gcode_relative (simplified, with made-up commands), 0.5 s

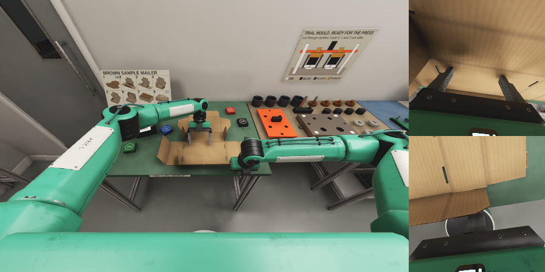R 437 -166 22, 14 -1 -99, 1 -100 1, 0. L 618 26 18, -49 0 -87, -1 -100 0, 100. Base. Head 0 48. Camera 133 -1 616, 67 0 -74, 0 -100 0

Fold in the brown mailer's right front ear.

T1 G91 G1 X13.9 Y-5.5 Z7.3 A0.5 B0.5 C0.0 S0.0
T2 G91 G1 X0.0 Y0.0 Z0.0 A0.0 B0.0 C0.0 S99.9
